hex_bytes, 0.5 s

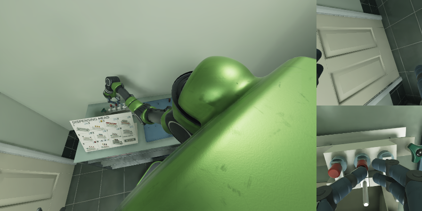R -367 736 549, 8 100 3, 96 -9 25, 6, tips 0 -11 145, 12 12 146, -12 12 146. L -572 809 -160, -65 70 28, 65 71 -27, 126, tips 0 75 145, 12 -74 147, -12 -74 147. Base. Head -52 55. Camera 919, 0 82 58, 100 0 0

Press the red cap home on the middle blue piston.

81181771F8968EF82BD568007F880D8008008008008008008047FD805800800800000800800800800800800800800800800800800800800
